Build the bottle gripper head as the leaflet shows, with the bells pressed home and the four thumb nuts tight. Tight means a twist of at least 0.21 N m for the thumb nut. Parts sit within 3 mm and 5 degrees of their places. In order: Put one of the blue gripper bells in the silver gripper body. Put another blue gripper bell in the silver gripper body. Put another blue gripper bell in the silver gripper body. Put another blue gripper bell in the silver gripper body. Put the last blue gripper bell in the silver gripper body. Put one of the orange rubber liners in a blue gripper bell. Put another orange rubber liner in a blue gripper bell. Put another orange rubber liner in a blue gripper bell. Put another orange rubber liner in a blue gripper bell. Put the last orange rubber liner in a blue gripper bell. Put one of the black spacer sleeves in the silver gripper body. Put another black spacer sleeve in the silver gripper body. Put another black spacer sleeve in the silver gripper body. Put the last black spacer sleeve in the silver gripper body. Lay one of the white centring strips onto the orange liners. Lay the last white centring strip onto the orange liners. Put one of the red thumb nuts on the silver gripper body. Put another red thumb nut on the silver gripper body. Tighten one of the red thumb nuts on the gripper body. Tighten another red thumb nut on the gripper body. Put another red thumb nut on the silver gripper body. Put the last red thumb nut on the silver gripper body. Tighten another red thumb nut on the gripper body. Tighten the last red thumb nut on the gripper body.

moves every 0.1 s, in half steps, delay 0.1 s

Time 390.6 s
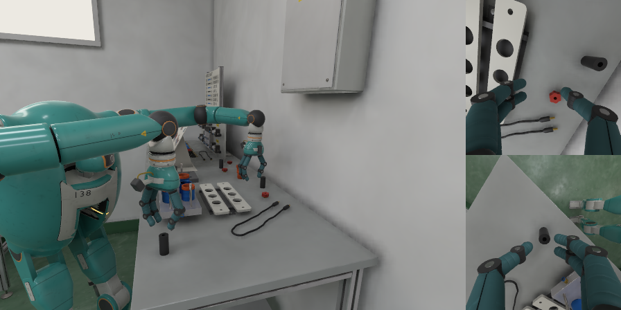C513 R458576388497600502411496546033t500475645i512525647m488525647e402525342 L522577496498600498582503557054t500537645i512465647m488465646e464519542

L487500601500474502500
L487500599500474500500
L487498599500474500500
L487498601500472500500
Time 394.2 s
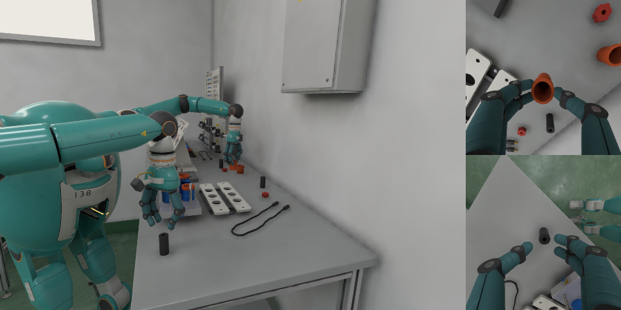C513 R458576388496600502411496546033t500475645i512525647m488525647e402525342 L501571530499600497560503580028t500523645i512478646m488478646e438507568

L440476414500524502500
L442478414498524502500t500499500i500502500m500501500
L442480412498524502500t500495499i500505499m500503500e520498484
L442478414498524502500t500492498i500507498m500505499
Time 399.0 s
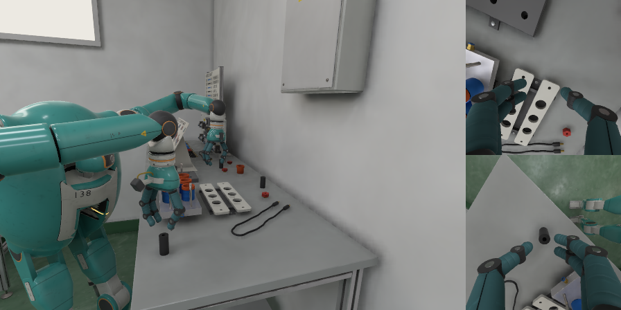C513 R458576388497600502411496546033t500475645i512525647m488525647e402525342 L484568518497600497576504565054t500536645i512466647m488465646e431503571

L549514599502478500500
L549516597500478498500
L549514597500480498500
L549514599502480500500
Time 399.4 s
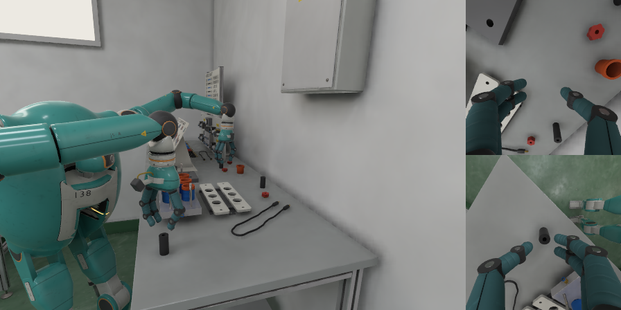C513 R458576388497600502411496546033t500475645i512525647m488525647e402525342 L494571540497600497565504576054t500536645i512466647m488465646e429503572

L550514595502478500500
L548516595502478498500
L541512582502482498500
L532510563502486500500
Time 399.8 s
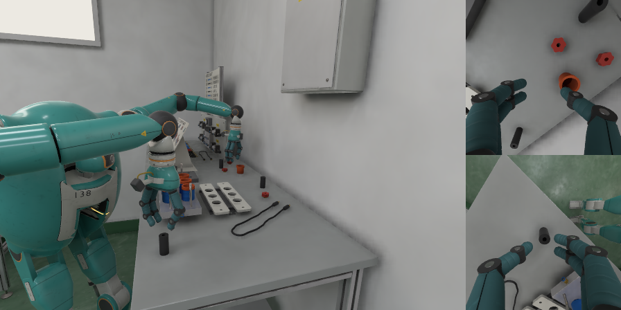C513 R459576388497600502411496546033t500475645i512525647m488525647e402525342 L505575562498600497551504586054t500536645i512466647m488465646e433506571

L519506534
hold
L500498500
hold
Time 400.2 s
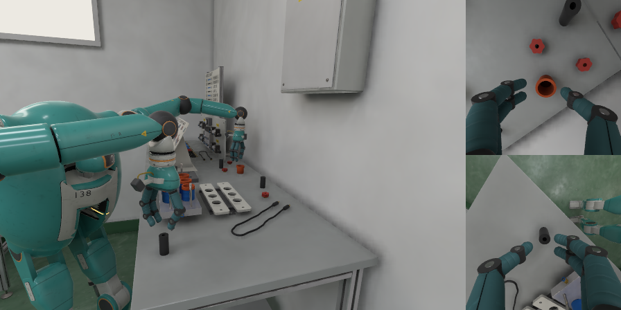C513 R459576388497600502411496546033t500475645i512525647m488525647e402525342 L509576571498600497546504589054t500536645i512466647m488465646e437509570

R500504500 L500502500
R500524504 L508514499
R499544508498500500500 L516526497
R501542506 L520532496
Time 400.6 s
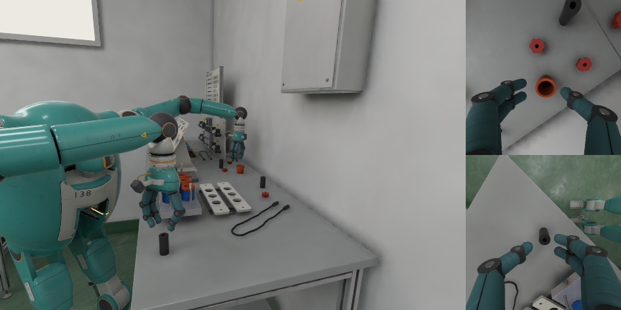C513 R458578388496600502411496546033t500475645i512525647m488525647e402526342 L510577571498600497546504589054t500536645i512466647m488465646e437510569

R500530502 L518532498500500498500
R500524502 L510534499
R500522502t500504500i500495500m500495500 L502534500t500496500i500504500m500504500
R500514500t500512500i500488500m500488500 L500522498t500489500i500510500m500511500
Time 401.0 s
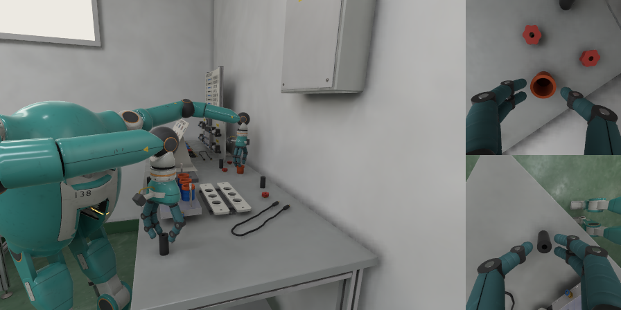C513 R458586389497600501411497546033t500475645i512525647m488525647e402530343 L514584570499600497546503589054t500536645i512466647m488465646e441514568

Rt500503499i500497499m500496499 L500506498t500496500i500503500m500503500
Rt500502500i500497500m500497500 Lt500498500i500503500m500502500
Rt500501500i500499500m500498500 Lt500499500i500501500m500501500
Rt500507499i500494499m500494499 Lt500493499i500506499m500505499
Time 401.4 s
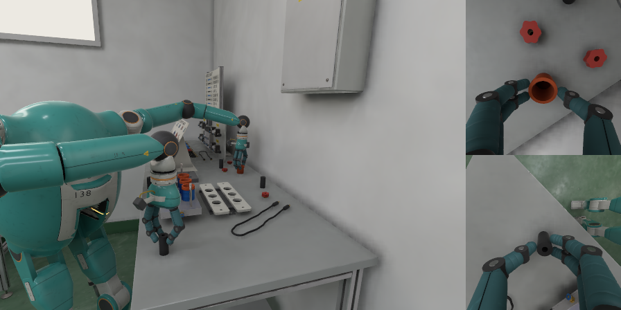C513 R458587389497600501411497546021t500480645i512519646m488518647e402531343 L514587570499600497546503589043t500530645i512471647m488471647e441515568

Rt500512496i500491497m500490497 Lt500488497i500509498m500509498
Rt500511496i500491497 Lt500487496i500511497m500510498
R500500500m500491497
R500496502t500511496i500491497m500491496 L498496500t500489497i500511497m500509498
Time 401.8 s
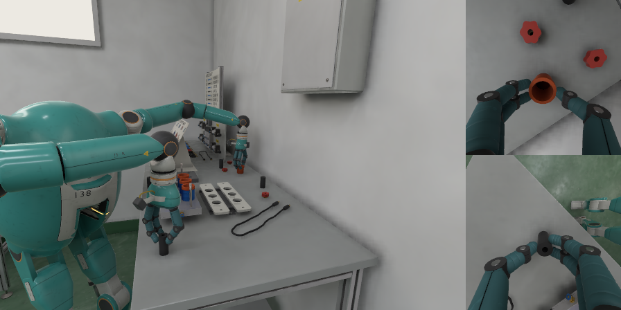C513 R458587389497600501411497546015t500484645i512516646m488516647e402531342 L514587570499600497546503589034t500525644i512474646m488475646e441515568

R499472510 L495474493500502500500t500489498i500510498m500509498
R498442522500496500500m500491497 L488450481500506500500
R494428544500494500500 L472444457500516500500t500490497i500509498m500508498
R492428564500492500500t500512495i500491497 L458448436500524500500t500491498
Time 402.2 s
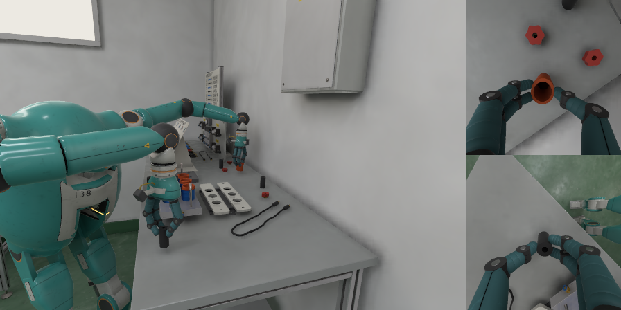C513 R458581392497600501411497545015t500484645i512516646m488515646e403528344 L512581568499600497548503588029t500523644i512477646m488478646e439512569

R491426574500490500500m500490497e530456541 L451454425498526502500t500494498i500505499m500504499
R491428575500488500500e530454545 L449458421498528502500t500497500i500503500m500502500
R493430578500490500500e530454549 L447468419500530500500t500498500i500502500m500501500
R493432580500490502500e525438555 L446476415498530500500t500499500i500501500m500501500
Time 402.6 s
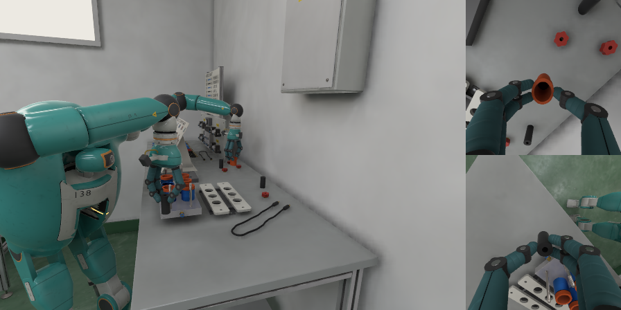C513 R456565407497600500408497538015t500484645i512516646m488515647e409519352 L502571553498600498564503577028t500523645i512478646m488478646e431504571

R491438577500490502500e521440556 L445478417498530502500t500499500i500501500m500501500
R491448577502490500500e519458556 L443478416498532502500t500499500i500501500m500501500
R492480566502490500500 L444482414498532502500i500501500m500500501
R496506548500492500500 L446480415500530502500t500499499i500501500
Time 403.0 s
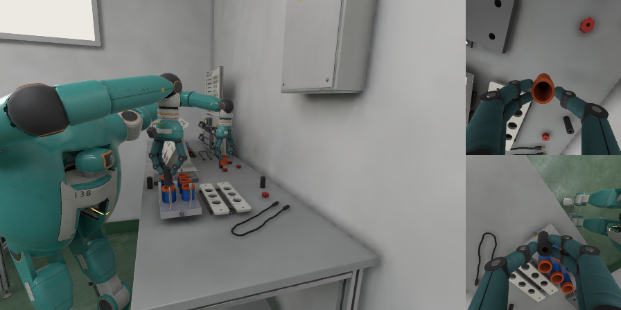C513 R454551424496600500405496531015t500484645i512516646m488515647e414508364 L490566534498600498581503559031t500525646i512476647m488477646e427501572

R498514526 L444482412500530502500
L446480413498532500500m500501499
L444480412498532500500t500499500i500501500
R500500500 L444480414498530502500
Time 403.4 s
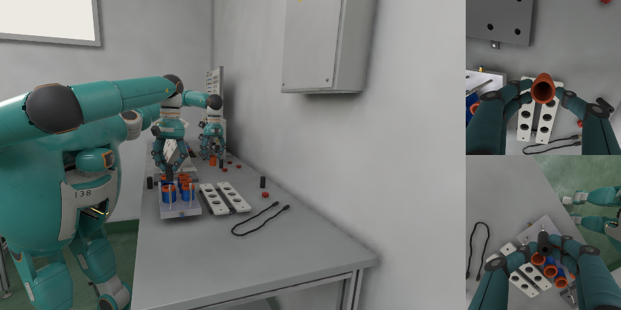C513 R453552431496600500404496528015t500484645i512516646m488515647e416508369 L476561512498600499593502536033t500526645i512475647m488476647e432502570

L443482416500530502500t500497499i500502499m500502499
L444482412500532502500t500495499i500503499
L444484412498530502500e565520452
L444488414498530502500t500494499i500505499m500504499
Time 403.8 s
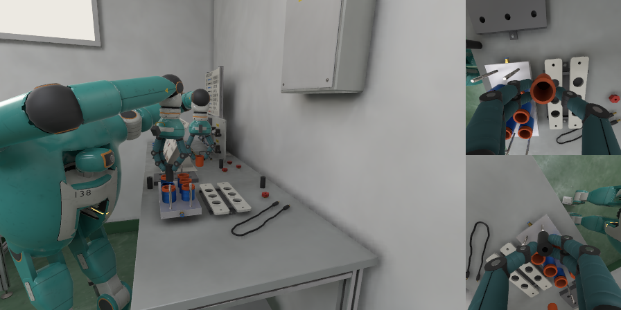C513 R453552431496600500404496527015t500484645i512516646m488515647e416508369 L465558496497600500599503515034t500526645i512475647m488476646e441507565

L442492412500532502500
L444498414500532500500
L444506414498530500500t500496499i500503499m500503499
L443512418498530502500t500497499m500502500
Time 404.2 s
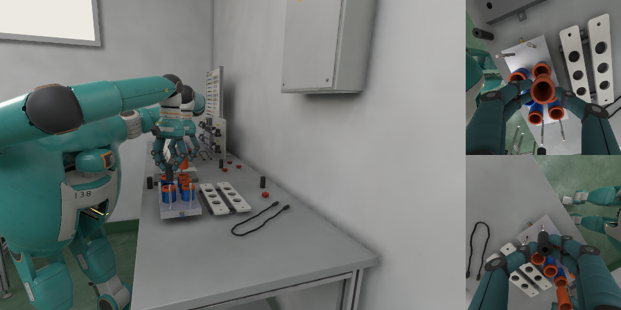C513 R453552431496600500404497527015t500484645i512516646m488515647e416508369 L451556474497600501599503488032t500525646i512476647m488476646e461512544

L456522436500524502500t500498499i500502499
L470532455500516502500t500499500m500501500
L484522478i500501500
L495508493498502500500t500498500i500502500
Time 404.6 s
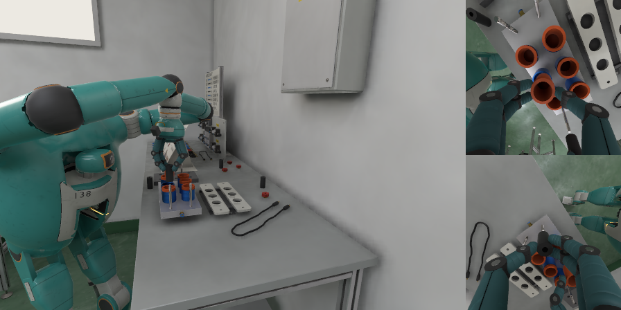C513 R453552431496600500404496528015t500484645i512516646m488515647e416508369 L443561462496600501596504473033t500526646i512476646m488476646e468516530

Lt500497499
hold
L500502500t500498499i500502500
L500512502
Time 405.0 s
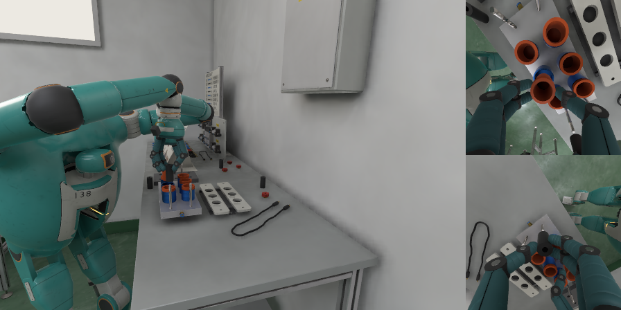C513 R453552431496600500404497527015t500484645i512516646m488515647e416508369 L443562461497600501596503473033t500526646i512475647m488476647e468516530

L498522504t500497499
L498530502t500496499i500503499m500502499
L500536500t500495499i500504499m500503499
L500536500e500514504
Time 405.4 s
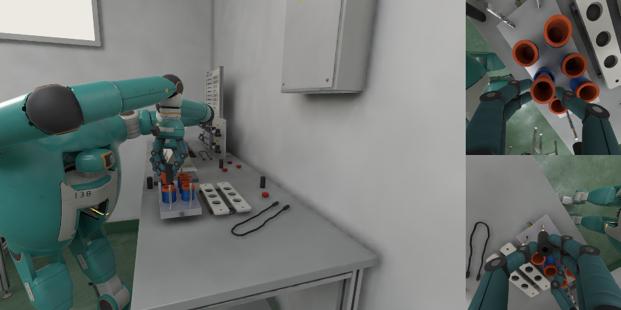C513 R453552431496600500404496528015t500484645i512516646m488515647e416508369 L442566462497600501596503473034t500526645i512475647m488476646e468519531

L500534502t500495499e498512502
L500520500
hold
Lt500496499
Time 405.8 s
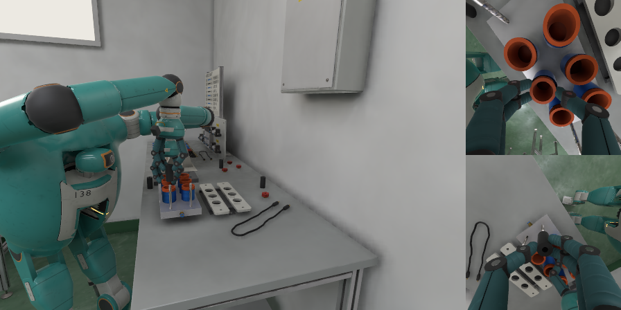C513 R453552431496600500404496527015t500484645i512516646m488515647e416508369 L442573462497600501596503473033t500526646i512475647m488476646e468522532

hold
Lt500496499i500504499m500503500
L500500500500502500500t500498500i500501500m500501500
Lt500499500i500499500m500499500
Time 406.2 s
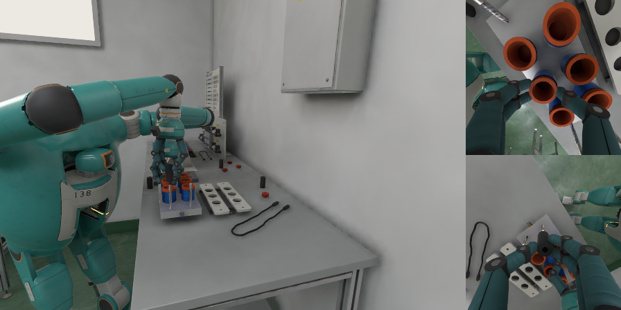C513 R453552431496600500404496528015t500484645i512516646m488515647e416508369 L442573462497600501596503473036t500528646i512474647m488475647e468522532

Lt500501500i500499500m500499500
Lt500502499i500498499m500497499
L500500500500498500500t500503499i500497499m500496499
L502496502t500504499i500494499m500495499
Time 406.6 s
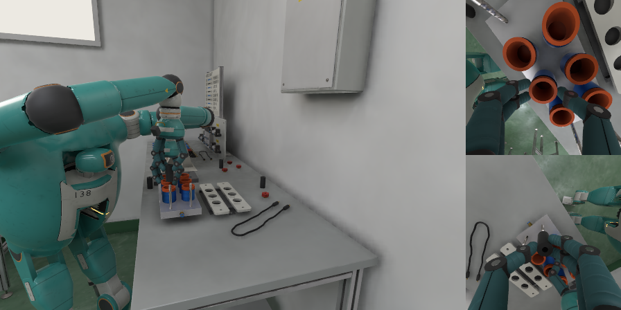C513 R453552431496600500404496527015t500484645i512516646m488515647e416508369 L443573462497600501596503472041t500530646i512472647m488473647e468522532

L506474503500498500500t500503500i500496500m500496500
L513452507500496500500t500495500i500505500m500504501
L532456519500486500500t500495500i500505500m500504501
L553472531500476500500t500495500i500505500m500504500
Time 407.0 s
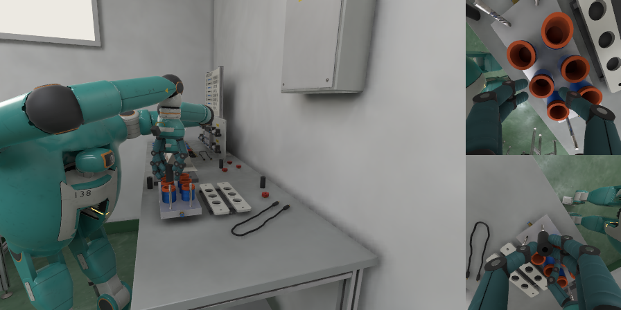C513 R453552431496600500404496527015t500484645i512516646m488515647e416508369 L444567463497600501597503474046t500532645i512469647m488469646e468519533

L571488541500470500500t500499500i500501500m500501500
L580496546502468500500t500495499i500504499m500504499
L582502546502468500500t500498500i500503500m500503500
L582504546500466498500t500496499i500503499m500503499
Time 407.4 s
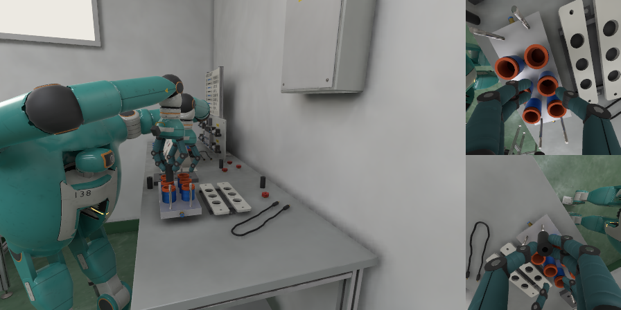C513 R453552431496600500404496528015t500484645i512516646m488515647e416508369 L460563472496600500600504498035t500526645i512474646m488474646e460516547

L580508546500466498500t500500501i500501500m500501500
L580510548500466500500
L582512546500466498500
L582514546502466498500
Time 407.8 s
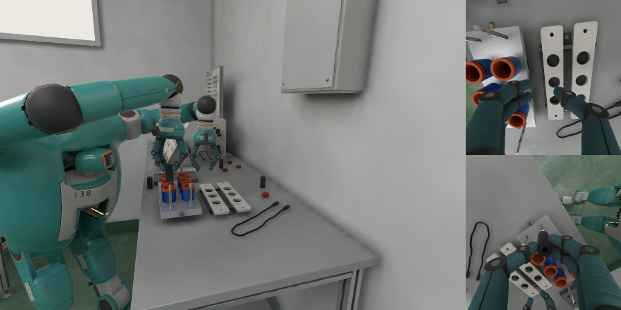C513 R453552431496600500404497528015t500484645i512516646m488515647e416508369 L476565481496600499598504521033t500525646i512476646m488475646e456516553

L580514546502468498500
L580514546500468498500e495498506
L580514546500466498500
L582512546500466498500
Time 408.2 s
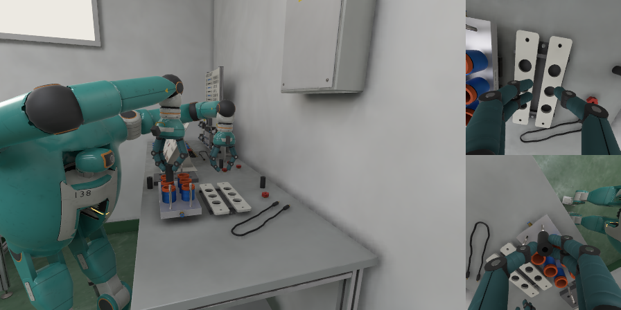C513 R453552431496600500404496528015t500484645i512516646m488515647e416508369 L494568492497600498589504545033t500525646i512476646m488475646e455516554

L580514546502466500500
L580514546502466500500
L580514546500466498500
L580514546500466498500
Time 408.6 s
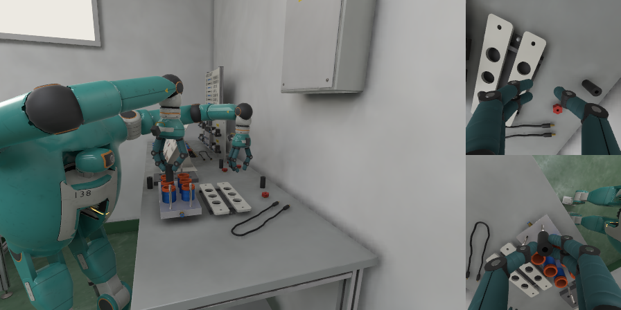C513 R453552431496600500404497528015t500484645i512516646m488515647e416508369 L512571502496600498574504567033t500525646i512476646m488475646e457519552

L580514546502468498500
L578512543502468498500
L569510538500472498500
L555508531500476496500
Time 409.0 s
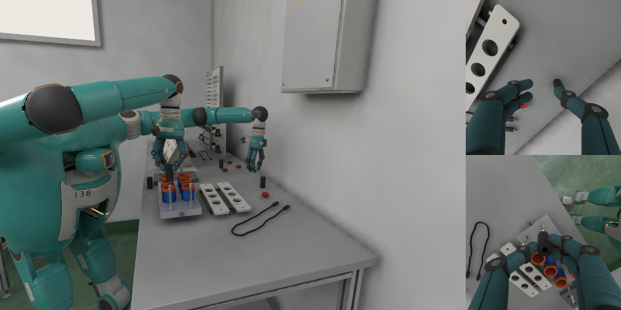C513 R453552431496600500404497528015t500484645i512516646m488515647e416508369 L529574512497600497555504583033t500525646i512476646m488475646e463522544

L533504515
Rm500489496 L510502503502496498500
hold
L500500500
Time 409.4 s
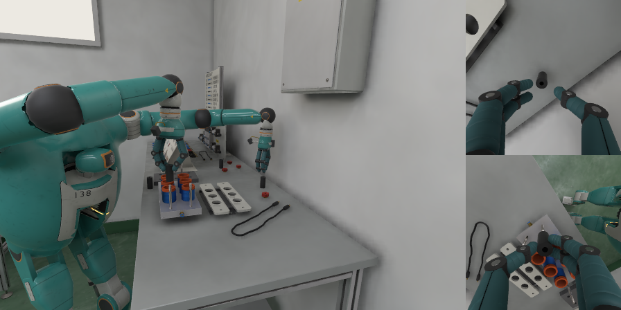C513 R453552431496600500404497528015t500484645i512516646m488515647e416508369 L537575517498600497545504589033t500525646i512476646m488475646e466523538

hold
hold
R500508498502500500500 L501522494
R500516496504500500500 L501544490
